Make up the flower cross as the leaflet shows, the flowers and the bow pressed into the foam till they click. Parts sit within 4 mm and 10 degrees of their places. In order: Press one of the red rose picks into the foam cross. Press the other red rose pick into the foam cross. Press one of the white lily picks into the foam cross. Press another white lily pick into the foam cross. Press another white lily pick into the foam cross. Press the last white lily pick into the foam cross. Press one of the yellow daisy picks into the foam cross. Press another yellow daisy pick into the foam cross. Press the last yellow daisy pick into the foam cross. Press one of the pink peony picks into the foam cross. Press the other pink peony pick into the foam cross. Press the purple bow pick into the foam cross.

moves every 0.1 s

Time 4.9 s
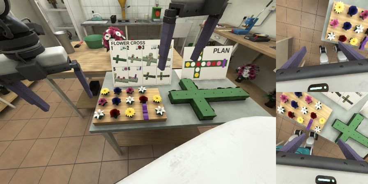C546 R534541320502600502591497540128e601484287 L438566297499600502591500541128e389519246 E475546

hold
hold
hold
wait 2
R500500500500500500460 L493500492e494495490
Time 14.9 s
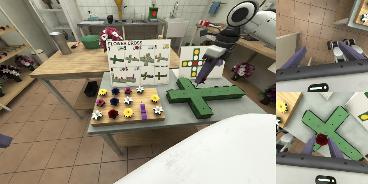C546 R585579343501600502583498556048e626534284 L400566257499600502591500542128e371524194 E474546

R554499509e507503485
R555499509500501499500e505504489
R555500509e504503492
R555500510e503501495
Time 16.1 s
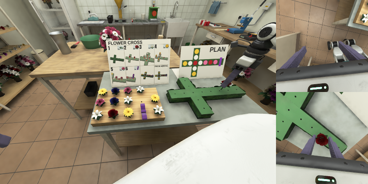C546 R630593351502600502583497556048e630534275 L400565257499600502591500542128e371524194 E474546

hold
R500502501
R499505502
R499508501
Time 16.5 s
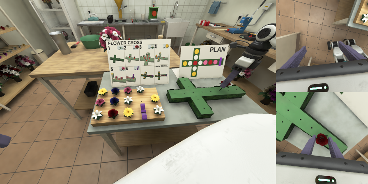C546 R630594351502600502583497556048e630534275 L400565257499600502591500542128e371524194 E474546

R500509500
R500512500
R500515500
R500516500
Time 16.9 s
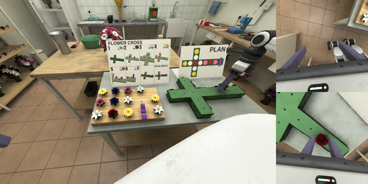C546 R630600351502600502583497556048e630534275 L400565257499600502591500542128e371524194 E474546

R499514500
R499509500
hold
hold
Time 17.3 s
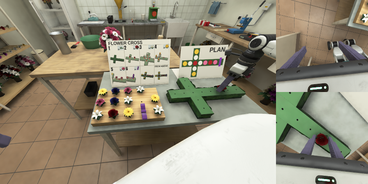C546 R630602351502600503583496556048e630534274 L400565257499600502591500542128e371524194 E474546

R500504501499500501515
R500504501499500501514
hold
hold
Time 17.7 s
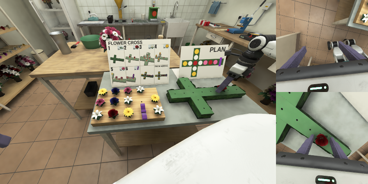C546 R630603351502600503583497556063e630534274 L400565257499600502591500542128e371524194 E474546

R500499500
R499486500
R499473500 L500500500
R496464499
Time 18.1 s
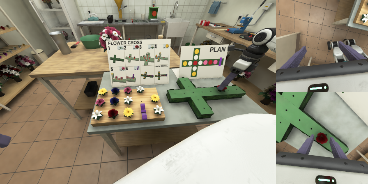C546 R629595351501600502583497556062e630534275 L400565257499600502591500542128e371524194 E474546

R490461496500499500500
R474469492e500503501 Le500499500
R459481488e500504500
R451491487500499500500
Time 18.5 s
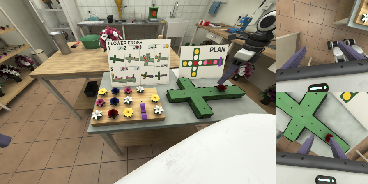C546 R616583347502600503582497557062e630535275 L400565257499600502591500542128e371524194 E474546

R449497486499498500500
R448500485
R447502486499499501500
R447502486
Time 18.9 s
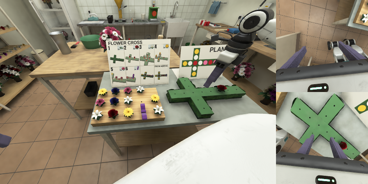C546 R594583341502600503581496558062e629535276 L400565257499600502591500542128e371524194 E474546

R447502487499499501500
R447501486499498501500
R447501485
R449501485500499501500
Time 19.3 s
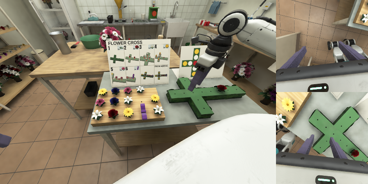C546 R571583335502600503580496560062e626534285 L400565257499600502591500542128e371524194 E474546

R450502486500498501500
R450501486e481495529
R449500486499499501500e477493531 Le500497498
R449501487499498501500e472494533
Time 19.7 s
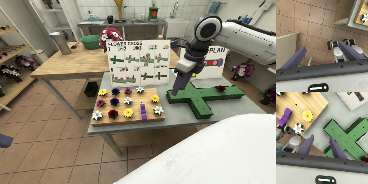C546 R549585329502600503579497561062e617533298 L400566257499600502591500542128e371524194 E474546

R449501488e467496534
R448501487500499501500e464495533
R448501486500499501500e461495531
R449500485500498501500e456495529
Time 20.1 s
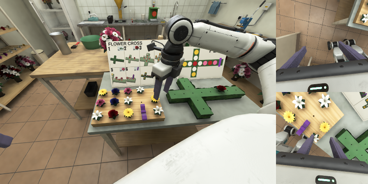C546 R526585324502600503578497563062e601531313 L400566257499600502591500542128e371524194 E474546

R449500486e453495526
R448500487500499501500e451496523
R448500488500499501500e449496519
R449500487500498501500e449495514
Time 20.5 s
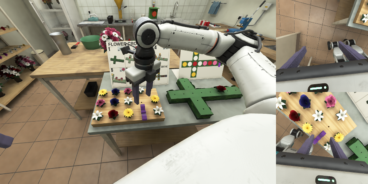C546 R503585318502600503576497564062e579529324 L400566257499600502591500542128e371524194 E474546

R449500486e449495510
R449500486500499501500e448496506
R449502486500499501500e450497503
R452510486
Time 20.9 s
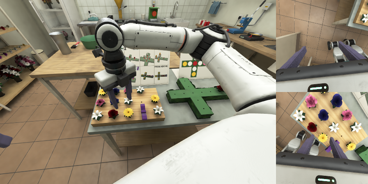C546 R481586312502600503575497566062e556527327 L400566257499600502591500542128e371524194 E474546

R458517488500499501500
R471521493
R485519497
R494512499
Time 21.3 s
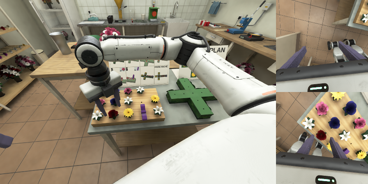C546 R470594309502600502575497566062e542531326 L400566257499600502591500542128e371524194 E474546

hold
hold
hold
R501508499
R501517497
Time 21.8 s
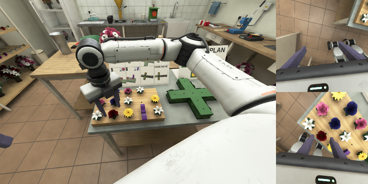C546 R470596309501600503575497566062e542532326 L400566257499600502591500542128e371524194 E474546

R500521497
R500520499
R500515500
R501510500
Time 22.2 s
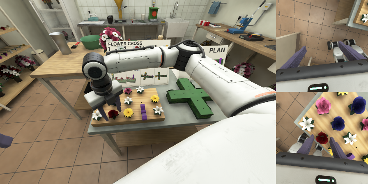C546 R470604308501600503575497566062e542537326 L400566257499600502591500542128e371524193 E474546

R501505501
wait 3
R500500500500500500460
R500500500500500500460
R500500500500500500460
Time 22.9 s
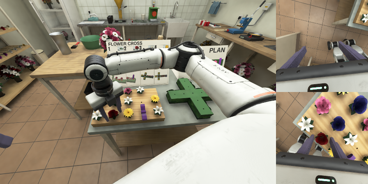C546 R470605308501600503575497566062e543537326 L400566257499600502591500542128e371524194 E474546

hold
R500500500500500500460
R500500500500500500490
R500493500500500500490
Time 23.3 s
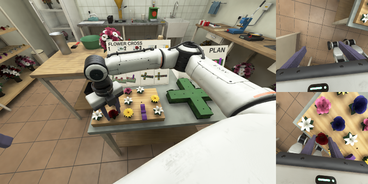C546 R470605308501600503575497566049e543537326 L400566257499600502591500542128e371524194 E474546

R500481500500500500490
R501469500e501481500
R503459501e502475499 Le500502501
R512456504
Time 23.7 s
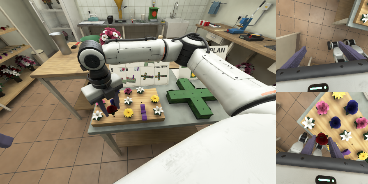C546 R470593308501600503575497566049e543530326 L400566257499600502591500542128e371524194 E474546

R525459508
R537469512
R546482514
R549492516
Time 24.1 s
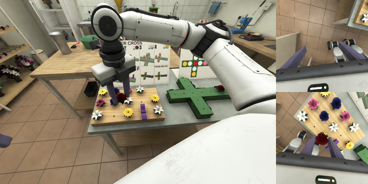C546 R485579313500600503575498566049e558525326 L400566257499600502591500542128e371524194 E474546

R550498517
R551501517
R552501517e550504487
R552501517e549503483
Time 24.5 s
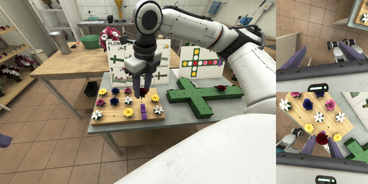C546 R505578319500600503575498566049e581527322 L400566257500600502591500542128e371524194 E474546

R551501516e546505481
R551501517500500499500
R552501517
R551501517
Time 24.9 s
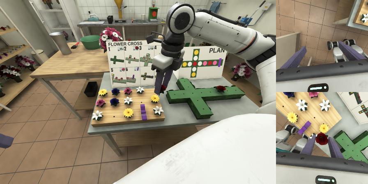C546 R530579328501600502575498566049e602531312 L400567257499600502591500542128e371524193 E474546

R551500517
R551500517
R551499518
R551498518
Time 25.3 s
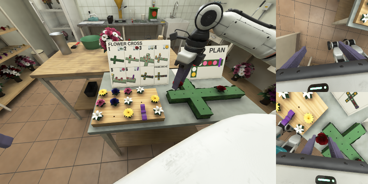C546 R553579335501600502575498566049e616533299 L400566257499600502591500542128e371524193 E474546

R552499517
R552501516
R551503517
R545512516
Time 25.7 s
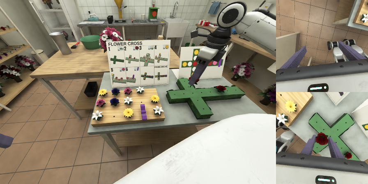C546 R576579342501600502575498566049e624534288 L400566257499600502591500542128e371524194 E474546

R535527513e508506485
R522534509
R510531505
R502520502
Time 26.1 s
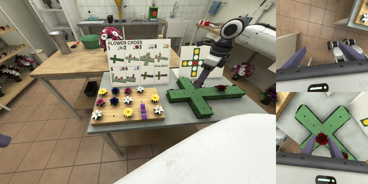C546 R587591346501600502575498566049e627534283 L400565257499600502591500542128e371524194 E474546

R500509500
hold
hold
hold
R499502500
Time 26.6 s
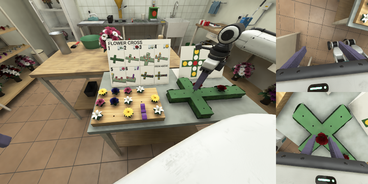C546 R587593347501600503575497566049e627534283 L400565257499600502591500542128e371524194 E474546

R499504500
R500506500
R500508499
R500512499
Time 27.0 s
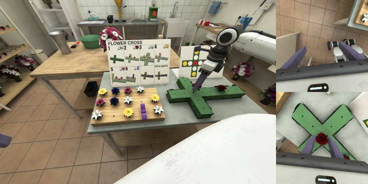C546 R586596346501600503575497566049e627534282 L400565257499600502591500542128e371524194 E474546

R500515500
R501515500
R501514500
R500508500
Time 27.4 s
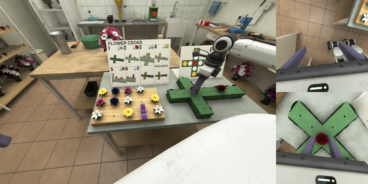C546 R587602346501600503575497566049e627535282 L400565257499600502591500542128e371524194 E474546

R500503500
hold
hold
R500503500500500499514
hold
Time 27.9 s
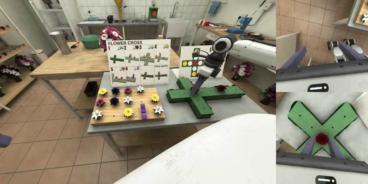C546 R587602347501600502575498566049e627535282 L400565257499600502591500542128e371524194 E474546

hold
hold
R500493500
R500481500
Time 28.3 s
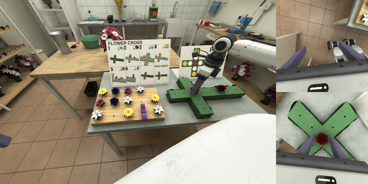C546 R587601346502600502575497566063e627535282 L400565257499600502591500542128e371524194 E474546

R499469499
R497460497500498500500
R486462491500495500500
R470473483500492500500
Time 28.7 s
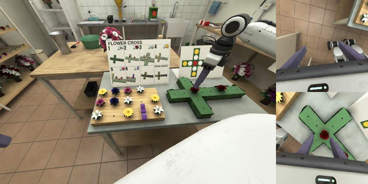C546 R582585344501600503571497570063e626534283 L400565257499600502591500542128e371524194 E474546

R459485477499490500500
R457494475499489500500
R456499475499488500500
R455500474499487500500e488496519 Le501500500
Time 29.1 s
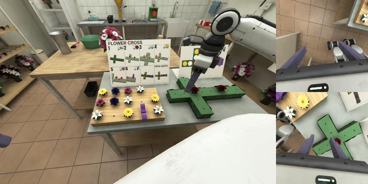C546 R563583333502600503558497581063e623534290 L400565257499600502591500542128e371524194 E474546

R453500475499487501500
R451500476500488501500
R452503475499488501500
R454504475499488501500
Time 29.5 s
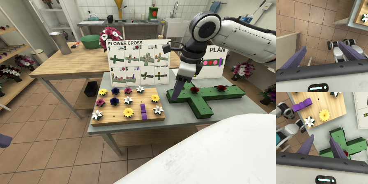C546 R542583322501600503542497591063e614532301 L400566257499600502591500542128e371524194 E474546

R457508476500490501500
R460515478500492501500
R469521483499494501500e476501518
R483522490
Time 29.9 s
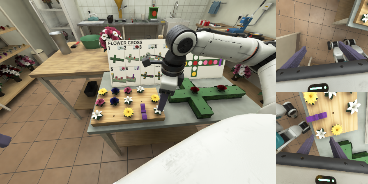C546 R526590313500600503532497595063e602532313 L400565257499600502591500542128e371524194 E474546

R493516496
R498507499
R500502500
R500500500500500500500
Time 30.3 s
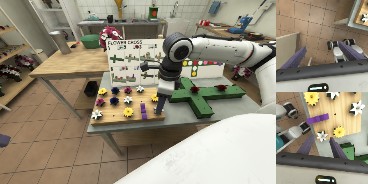C546 R525593313500600503532497595063e601533313 L400565257499600502591500542128e371524194 E474546

hold
hold
R501509501
R501518502
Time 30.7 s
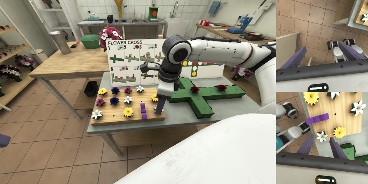C546 R526595313500600503532497595063e601533313 L400565257499600502591500542128e371524194 E474546

R501522501
R500521501
R500516501
R500510501
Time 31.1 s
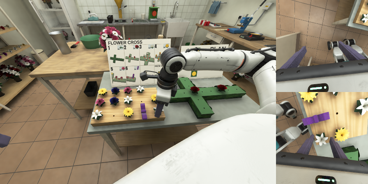C546 R526603313500600503531498595063e601537313 L400565257499600502591500542128e371524194 E474546

R500505500
hold
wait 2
R500500500500500500460
R500500500500500500460
